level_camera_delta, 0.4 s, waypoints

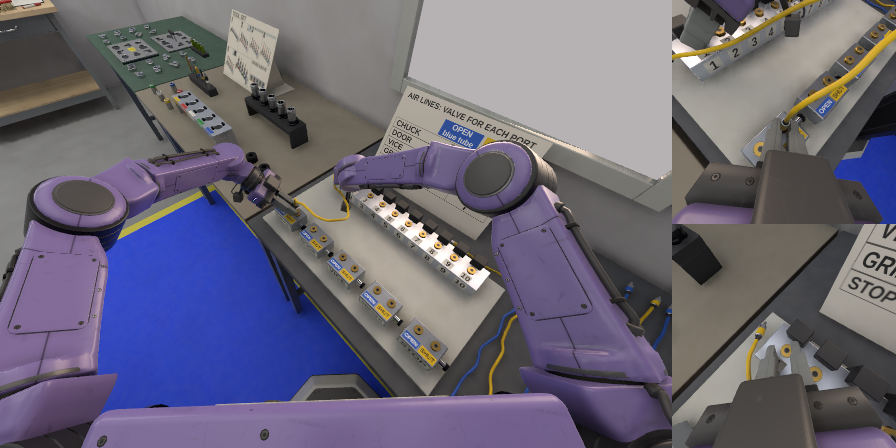R 40 558 606, -2 70 71, 100 0 2, 20. L -127 559 473, 70 70 -14, -21 0 -98, 11. Base. Camera 1488, 0 80 60, 100 0 0

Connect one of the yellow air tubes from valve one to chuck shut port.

R503494501499500500499 L500500499499500500489 B500500500
